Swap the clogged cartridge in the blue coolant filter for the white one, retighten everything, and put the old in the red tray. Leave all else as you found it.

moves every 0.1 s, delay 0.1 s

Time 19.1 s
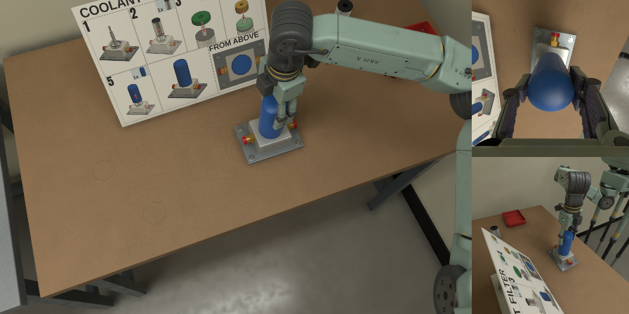C566 R525684361500600500548500412058e612640343

R500499500500496500500
R500499500500477500500
R500499500500455500500
R500499500500444500500
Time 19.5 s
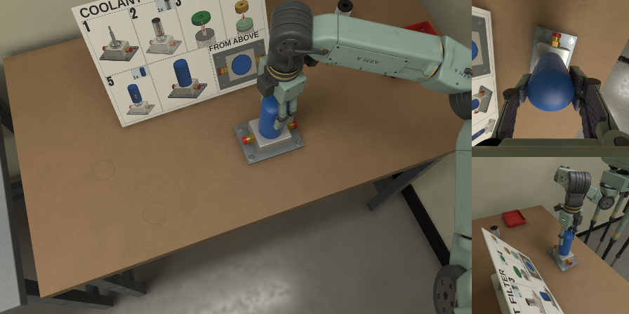C566 R525684361500600500565500424058e612643344

R500499500500441500500
R500499500500442500500
R500499500500443500500e496515506
R500499500500442500500
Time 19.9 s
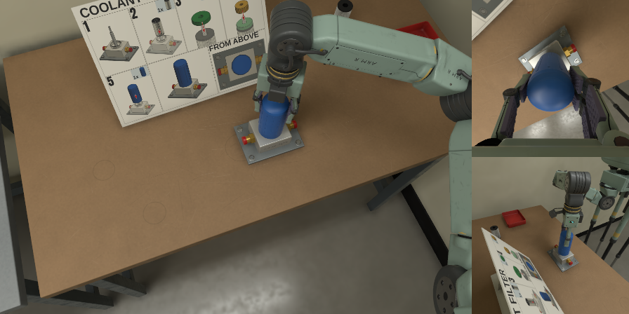C566 R525684361500600500600500498058e611648347

R500499500500442500500e500501500
R501499500500442500500
R501499500500442500500
R501499500500441500500e501500500
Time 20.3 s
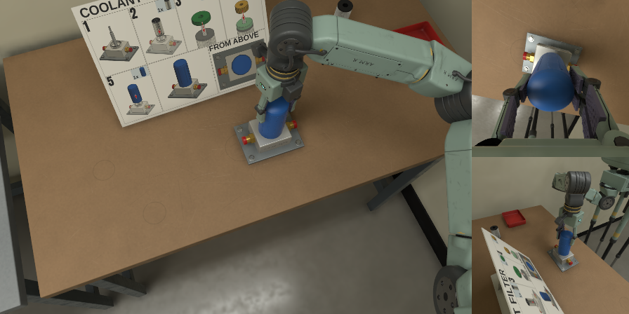C566 R525684361500600500577500564058e610649347

R501499500500441500500
R501499500500442500500e500500500
R501499501500442500500e502495498
R501499501500441500500
